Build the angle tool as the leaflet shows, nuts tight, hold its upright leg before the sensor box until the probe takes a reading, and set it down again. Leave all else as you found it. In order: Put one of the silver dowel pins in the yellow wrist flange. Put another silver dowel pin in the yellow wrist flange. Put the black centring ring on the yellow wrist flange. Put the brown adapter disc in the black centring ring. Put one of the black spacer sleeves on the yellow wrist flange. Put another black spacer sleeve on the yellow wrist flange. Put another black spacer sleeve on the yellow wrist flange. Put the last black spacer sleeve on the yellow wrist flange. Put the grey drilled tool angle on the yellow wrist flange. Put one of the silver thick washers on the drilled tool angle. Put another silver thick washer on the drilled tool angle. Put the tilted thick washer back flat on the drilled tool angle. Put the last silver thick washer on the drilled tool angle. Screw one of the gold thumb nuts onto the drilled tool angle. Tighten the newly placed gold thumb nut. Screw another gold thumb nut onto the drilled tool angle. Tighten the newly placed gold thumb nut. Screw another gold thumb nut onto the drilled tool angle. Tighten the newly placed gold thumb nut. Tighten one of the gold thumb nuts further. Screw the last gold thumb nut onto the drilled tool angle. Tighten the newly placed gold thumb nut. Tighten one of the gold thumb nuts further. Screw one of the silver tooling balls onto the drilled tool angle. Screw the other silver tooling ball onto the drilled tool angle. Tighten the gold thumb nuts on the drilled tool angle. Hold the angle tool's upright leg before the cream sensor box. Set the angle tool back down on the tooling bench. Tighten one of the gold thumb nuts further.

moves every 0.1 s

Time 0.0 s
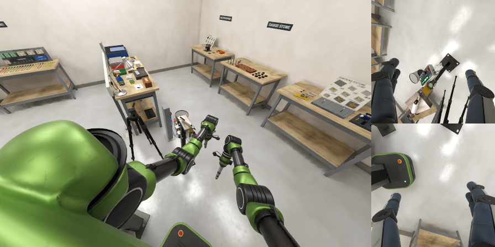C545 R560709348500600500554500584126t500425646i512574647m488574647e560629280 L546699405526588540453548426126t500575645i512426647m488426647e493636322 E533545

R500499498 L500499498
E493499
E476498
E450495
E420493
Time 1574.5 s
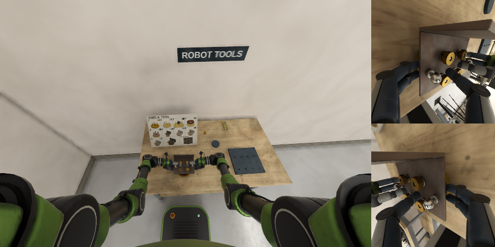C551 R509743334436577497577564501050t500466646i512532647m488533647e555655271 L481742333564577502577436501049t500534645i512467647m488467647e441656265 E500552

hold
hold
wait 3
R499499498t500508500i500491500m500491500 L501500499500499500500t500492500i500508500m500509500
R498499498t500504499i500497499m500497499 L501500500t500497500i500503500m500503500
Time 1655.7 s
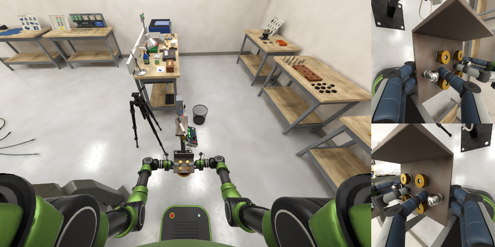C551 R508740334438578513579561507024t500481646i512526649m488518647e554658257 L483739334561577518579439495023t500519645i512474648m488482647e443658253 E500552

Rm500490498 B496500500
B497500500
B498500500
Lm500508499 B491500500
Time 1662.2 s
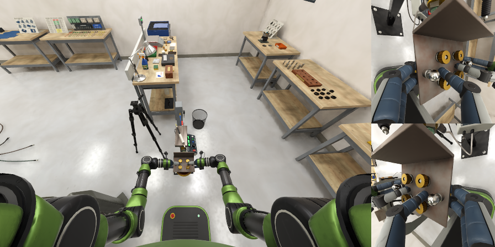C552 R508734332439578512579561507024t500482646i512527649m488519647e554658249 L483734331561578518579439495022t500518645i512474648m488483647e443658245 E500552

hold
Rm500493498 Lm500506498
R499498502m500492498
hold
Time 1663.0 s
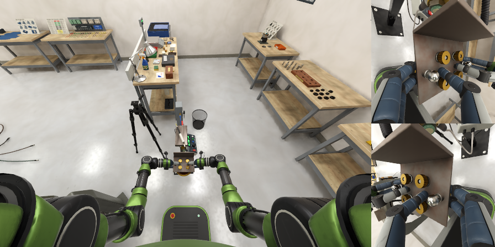C551 R508735334439578513579561507024t500482645i512527648m488519647e555658252 L483734333560578518579439495023t500518645i512474648m488482647e443658248 E500552

hold
Lm500508497
Rm500496499
Rm500495499 Lm500504499
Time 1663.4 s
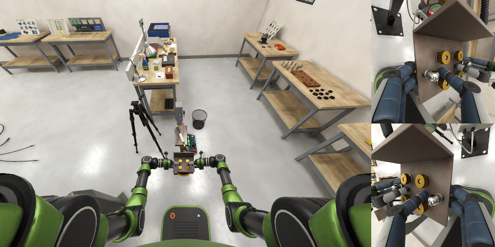C551 R508735334439578513579561508024t500482645i512527649m488520647e554658253 L483734334560578518579439495023t500518645i512474648m488482646e443658249 E500552

Lm500502500
Rm500494499 Lm500502500
hold
Rm500493499
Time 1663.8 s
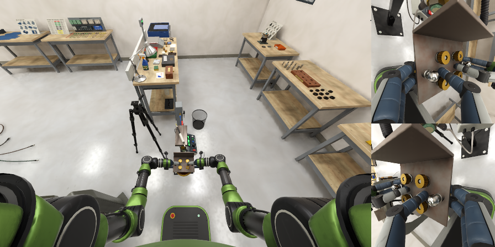C551 R508735334439578513579561507024t500482645i512527649m488520647e554658253 L483734334560578518579439495024t500518645i512474648m488481647e443658249 E500552

hold
Rm500492498 Lm500504499
Lm500505499
Rm500491498
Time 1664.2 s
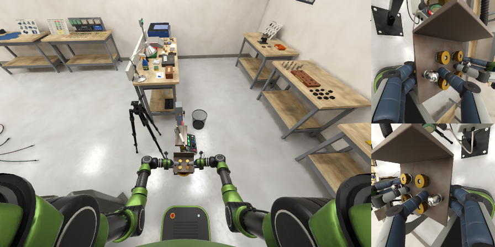C551 R508735334439578513579561508024t500482645i512527649m488519647e554658253 L483734334561578518579439495024t500518645i512473648m488480647e443658249 E500552

Lm500506499
hold
Rm500490497 Lm500507498
hold
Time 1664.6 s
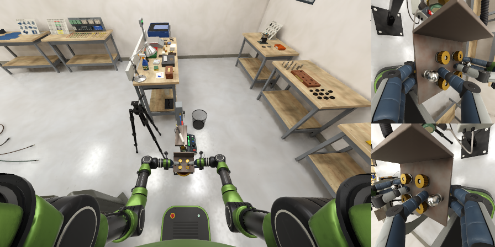C551 R508735334439578513579561508024t500482646i512527649m488519647e554658253 L483734334561578518579439495024t500518645i512473648m488480647e443658249 E500552

Rm500494499 Lm500508498
Rm500497499 Lm500506499
Rm500498500 Lm500503499
Rm500497499 Lm500503500
hold
Rm500496499 Lm500504499
Rm500495499 Li500510498m500505499
Rm500494499
Lm500506499
Rm500493498
Lm500507498
Rm500492498
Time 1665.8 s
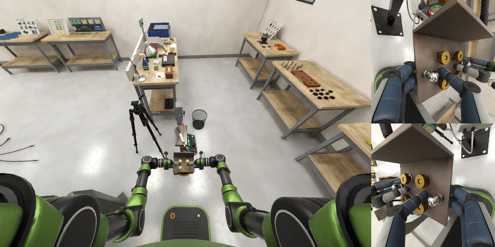C551 R508735334439578513579561508024t500482646i512527649m488520647e554658253 L483734334561578518579439495024t500518645i512473648m488480647e443658249 E500552

Rm500495499 Lm500508498
Rm500497500 Lm500505499
Lm500502500
Ri500492498
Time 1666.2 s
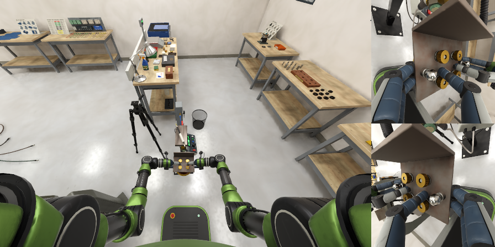C551 R507735334438578513579561507024t500482645i512525649m488521648e554658253 L483734334561577518579439495023t500519645i512476648m488481647e443658249 E500552

Li500508498m500503499
Ri500492498
hold
hold
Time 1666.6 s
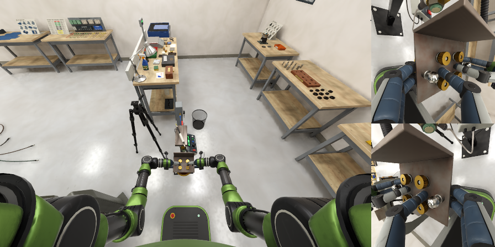C551 R507735334438578512579561508024t500481646i512525649m488520647e554658253 L483734334561577518579439495024t500518645i512475649m488480647e443658249 E500552

Ri500492498
Rm500496499 Li500508498m500505499
B494500500
Rm500495499 Lm500506499 B483500500
B470500501
